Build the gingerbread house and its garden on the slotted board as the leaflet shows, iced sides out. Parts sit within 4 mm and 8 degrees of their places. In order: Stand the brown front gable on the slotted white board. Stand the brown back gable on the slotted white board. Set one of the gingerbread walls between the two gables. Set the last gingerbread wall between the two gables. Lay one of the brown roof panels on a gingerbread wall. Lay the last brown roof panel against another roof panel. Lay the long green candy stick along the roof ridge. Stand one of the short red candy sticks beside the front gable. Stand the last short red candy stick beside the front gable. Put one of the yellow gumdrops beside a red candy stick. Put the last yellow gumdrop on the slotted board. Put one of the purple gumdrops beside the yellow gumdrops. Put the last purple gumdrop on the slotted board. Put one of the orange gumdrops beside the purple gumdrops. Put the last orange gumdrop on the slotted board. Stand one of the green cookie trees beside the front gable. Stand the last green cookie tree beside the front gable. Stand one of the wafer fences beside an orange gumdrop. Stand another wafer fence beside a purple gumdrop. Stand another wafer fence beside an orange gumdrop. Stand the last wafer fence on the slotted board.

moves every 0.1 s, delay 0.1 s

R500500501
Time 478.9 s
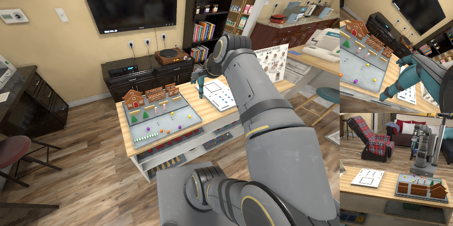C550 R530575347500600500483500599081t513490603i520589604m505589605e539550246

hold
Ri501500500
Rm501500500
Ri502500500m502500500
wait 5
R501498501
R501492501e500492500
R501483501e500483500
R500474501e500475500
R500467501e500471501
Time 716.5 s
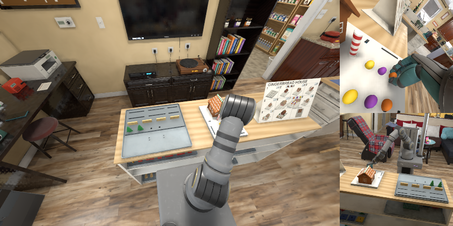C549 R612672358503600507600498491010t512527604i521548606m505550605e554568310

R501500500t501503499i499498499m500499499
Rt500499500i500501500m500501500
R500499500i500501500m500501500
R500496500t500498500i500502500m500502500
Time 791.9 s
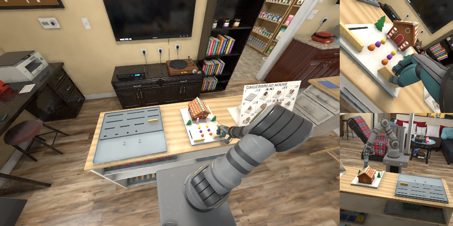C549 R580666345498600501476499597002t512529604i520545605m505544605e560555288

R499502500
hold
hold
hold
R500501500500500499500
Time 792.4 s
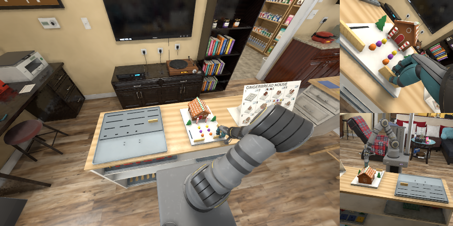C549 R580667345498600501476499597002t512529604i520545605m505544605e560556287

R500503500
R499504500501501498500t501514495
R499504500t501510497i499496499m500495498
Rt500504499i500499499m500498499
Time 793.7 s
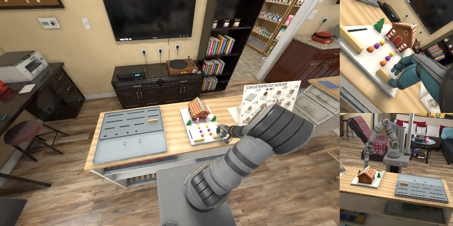C549 R580661345500600502477498597021t512522605i520554606m506555606e556553285

hold
R500499501i500501500
hold
hold
R489497503t500496500i500504500m500504500
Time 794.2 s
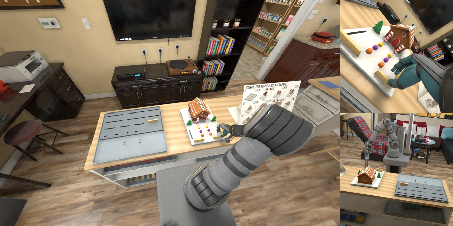C549 R580660345500600502477498597022t512522605i520556605m506556606e555552284

R476493506
R456489511497500498500
R441488514494501496500
R435489515491501494500
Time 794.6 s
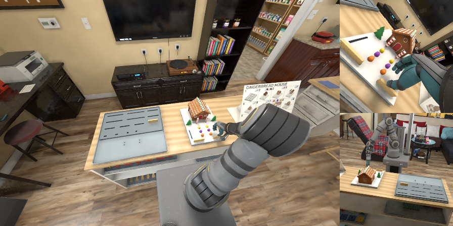C549 R572658347501600500477500597029t512519605i520560605m506560606e551551283

R436492514488501493500
R440493514487501493500
R442494516487502493500
R443495517488503493500
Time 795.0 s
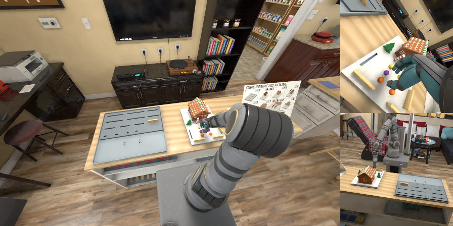C549 R552655351508599487478515596029t512518605i520560605m506560606e540548282

R442496518488503492500
R434498521491504491500e474505520
R425499525495504491500e468507523
R417501527503503492500
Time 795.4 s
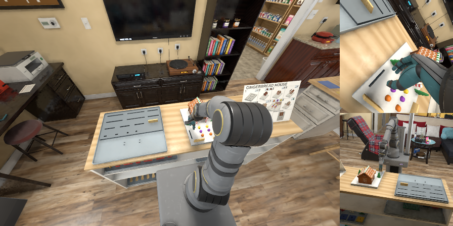C549 R533654356516595474482529594029t512518605i520560605m506560606e534548286

R414501527511501494500
R415502526518499496500
R417503525522498498500
R417504525523497499500
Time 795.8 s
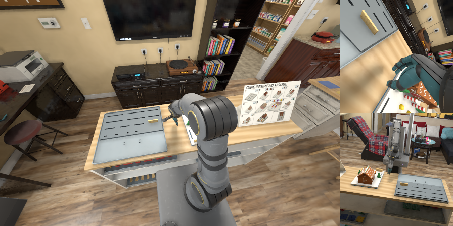C549 R507655365523596484486520597029t512518605i520560605m506560606e522551292

R418506526521496499500
R420508526516497500500
R427511524511498500500
R441512519
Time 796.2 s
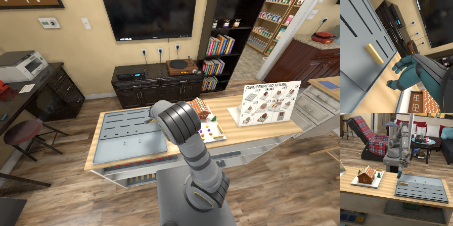C549 R482657374525597505483500598029t512518605i520560605m506560606e505558293

R458511514
R475508508
hold
hold
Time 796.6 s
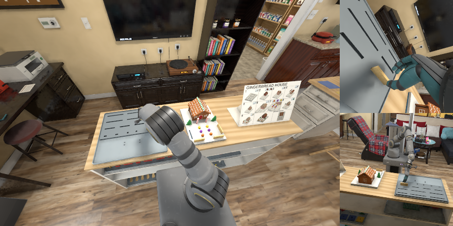C549 R468660378525597508482496598029t512518605i520560605m506560606e496566296

hold
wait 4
R502499501
hold
hold
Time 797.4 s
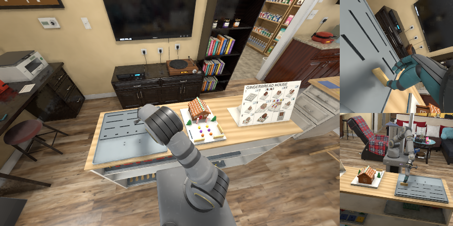C549 R468660379524597508482496598029t512518605i520560605m506560606e495566297

R502499500
hold
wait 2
R500509499
R499518497t501504500i500498500m500496499
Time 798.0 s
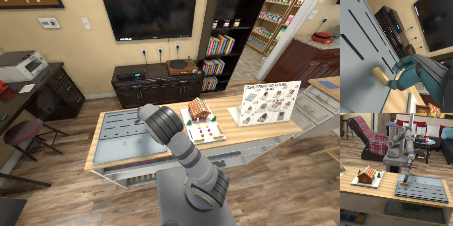C549 R468660379524597508482496598029t512518605i520560605m506560606e495566296

R499524497t501506500i500495500m500494499
R500523498t500506500
R500516499t500505500i500495500m500495500
Rt500504500i500495500m500496500
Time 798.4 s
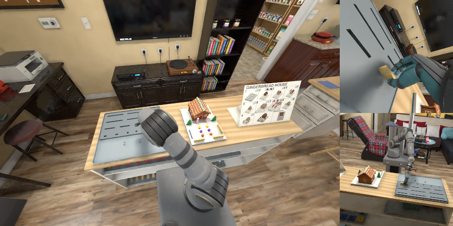C549 R467667378524597508482496598019t513524605i520555605m506555605e492569297

R501504500t500504500i500495500m500496500
Rt500505500i500495500m500495500
Rt500505500i500495500m500495500
R501499500t500505500i500495500m500495500
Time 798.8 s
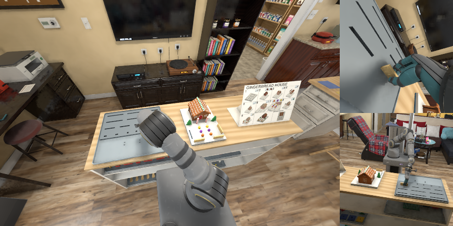C549 R467669378524597508482496598008t513529605i520549605m506549605e490571297

R500497500t500505500i500495500m499495500
R500494500t500503499i500499499m499499499
R501490500t501508497i499497498m499497498
R501486500t501514495i498495498m500495497
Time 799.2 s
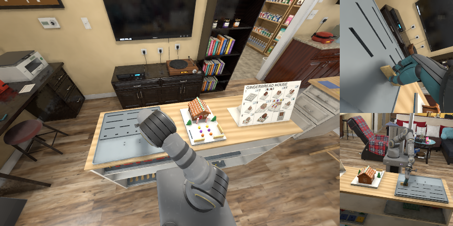C549 R467668378524597509482496598004t513530605i520547606m505547605e491570297

R501483500t501515494i498494497m500494497
R501481500t501514495i498493498m500493497
R501485500500500499500m499493497
hold
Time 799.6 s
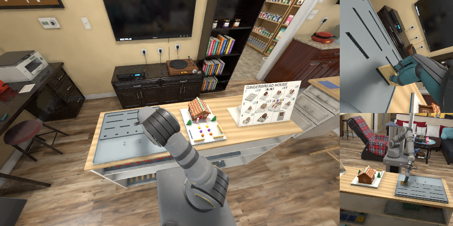C549 R467663378524597509482496598002t513532604i519547605m506547605e493568296

Ri499492497
hold
hold
R510495497501502500500
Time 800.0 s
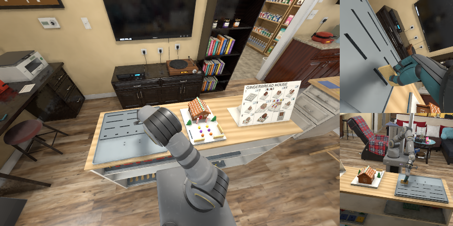C549 R467661377525596509482496598002t513532604i520547605m505547605e494567296

R520491493501505500500
R533485488503513500500
R543481484504521499500
R549480481505530497500
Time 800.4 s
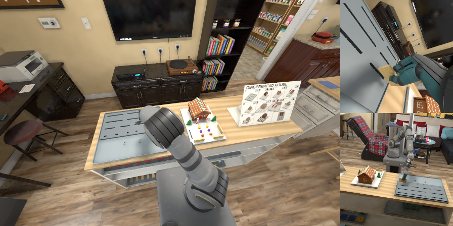C549 R474658375526596509490494599002t513532604i520547605m505547605e495564293

R551481480506536496500
R551485480506541495500
R550489481506543494500
R549494482506545493500
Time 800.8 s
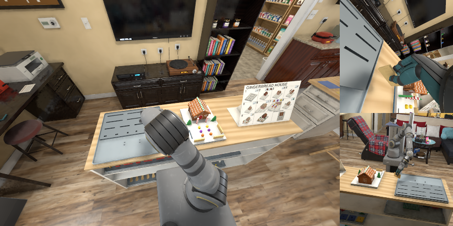C549 R489653369531595504527487595002t513532604i520547605m505547605e497560288

R549497483505545492500
R549500484504546491500
R550504483503545491500
R551509482501544490500
